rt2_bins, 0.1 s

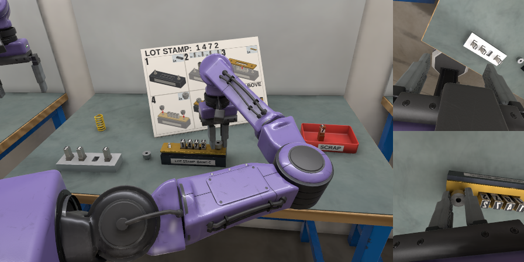R 408 -496 67, -1 1 -100, 8 100 1, 24. L 556 -6 249, 0 0 -100, 0 -100 0, 94. Camera -242 -290 519, 84 -19 -52, -25 -97 -5

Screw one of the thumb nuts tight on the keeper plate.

0 128 128 128 128 128 121 208 128 128 128 128 128 128 0
